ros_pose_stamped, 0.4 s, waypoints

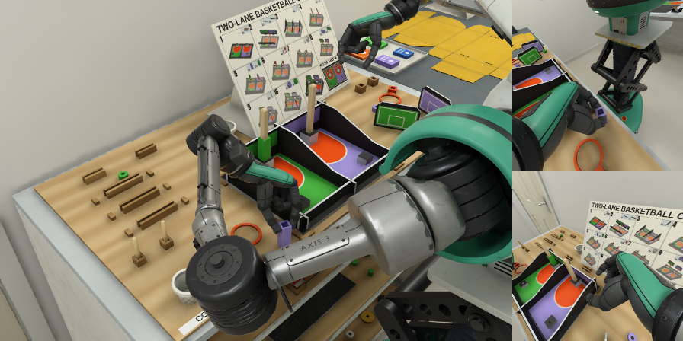R 502 -214 196, -22 60 -77, 94 34 0, 28, tips 15 17 124, 15 76 125, 6 44 74, -10 40 66, -22 40 59. L 324 212 64, -42 15 -89, 36 93 -1, 6, tips 15 -31 124, 16 -62 126, 7 -44 69, -10 -41 61, -21 -40 55. Base. Camera -109 700 707, 57 -54 -62, -69 -72 0
right_pose: {position: {x: 0.5017, y: -0.2139, z: 0.1963}, orientation: {x: -0.538, y: -0.771, z: -0.196, w: 0.278}}
right_gripper: {position: 0.0278}
right_thumb: {thumb_x: 0.0155, thumb_y: 0.0171, thumb_z: 0.1243}
right_index: {index_x: 0.0152, index_y: 0.0763, index_z: 0.1252}
right_middle: {middle_x: 0.0065, middle_y: 0.0435, middle_z: 0.0744}
right_ring: {ring_x: -0.0102, ring_y: 0.0405, ring_z: 0.0657}
right_little: {little_x: -0.0217, little_y: 0.0396, little_z: 0.0592}
left_pose: {position: {x: 0.3243, y: 0.2117, z: 0.0637}, orientation: {x: -0.178, y: -0.956, z: -0.038, w: 0.229}}
left_gripper: {position: 0.0061}
left_thumb: {thumb_x: 0.0153, thumb_y: -0.0314, thumb_z: 0.1244}
left_index: {index_x: 0.0161, index_y: -0.0615, index_z: 0.1256}
left_middle: {middle_x: 0.0067, middle_y: -0.0435, middle_z: 0.0693}
left_ring: {ring_x: -0.0099, ring_y: -0.0405, ring_z: 0.0613}
left_little: {little_x: -0.0206, little_y: -0.0397, little_z: 0.0552}
base: {forward: 0.0000, left: 0.0000, turn_left: 0.000}

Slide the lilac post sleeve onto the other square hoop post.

right_pose: {position: {x: 0.5019, y: -0.2139, z: 0.1963}, orientation: {x: -0.540, y: -0.768, z: -0.198, w: 0.280}}
right_middle: {middle_x: 0.0057, middle_y: 0.0435, middle_z: 0.0745}
right_ring: {ring_x: -0.0103, ring_y: 0.0409, ring_z: 0.0654}
right_little: {little_x: -0.0213, little_y: 0.0395, little_z: 0.0586}
left_pose: {position: {x: 0.3273, y: 0.2089, z: 0.0901}, orientation: {x: -0.175, y: -0.957, z: -0.042, w: 0.227}}
left_gripper: {position: 0.0000}
left_thumb: {thumb_x: 0.0162, thumb_y: -0.0416, thumb_z: 0.1216}
left_index: {index_x: 0.0171, index_y: -0.0515, index_z: 0.1226}
left_middle: {middle_x: 0.0067, middle_y: -0.0436, middle_z: 0.0645}
left_ring: {ring_x: -0.0099, ring_y: -0.0414, ring_z: 0.0568}
left_little: {little_x: -0.0209, little_y: -0.0404, little_z: 0.0521}
base: {forward: 0.0000, left: -0.0005, turn_left: 0.000}
